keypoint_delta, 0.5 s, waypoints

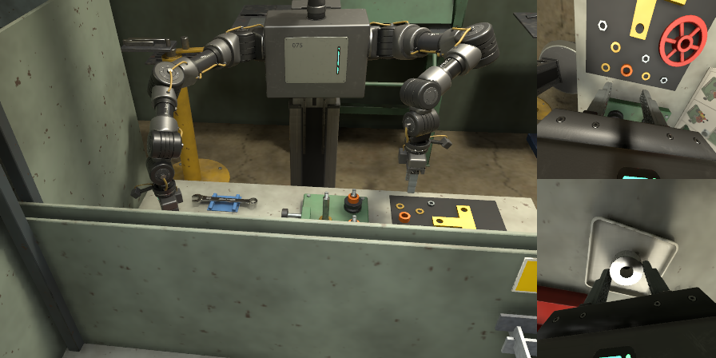R -343 981 1098, 0 100 0, -38 0 93, 55. L 387 869 1115, 0 100 0, -14 0 -99, 50. Camera 1019, -2 60 80, 100 4 0

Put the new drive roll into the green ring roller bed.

R513417499493499508508499493 L500500500
